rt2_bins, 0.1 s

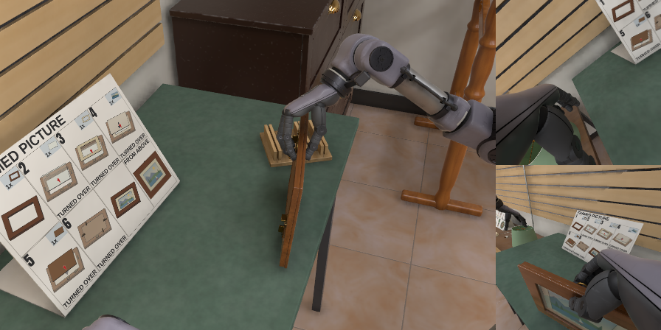R 420 -187 1054, -11 49 -86, 95 31 5, 11, tips 15 35 123, 22 61 126, 5 60 126, -12 59 121, -31 61 109. L 592 425 989, 0 0 -100, -100 0 0, 96, tips 15 12 123, 26 -105 124, 5 -106 125, -16 -106 122, -40 -102 103. Camera 247 604 1667, 26 -74 -62, -94 -33 -1

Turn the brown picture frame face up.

0 128 129 126 126 132 128 255 128 128 128 128 128 128 128 128 128 128 128 128 128 128 128 128 128 128 128 128 128 0 128 128 128 128 128 128 128 128 128 128 128 128 128 128 128
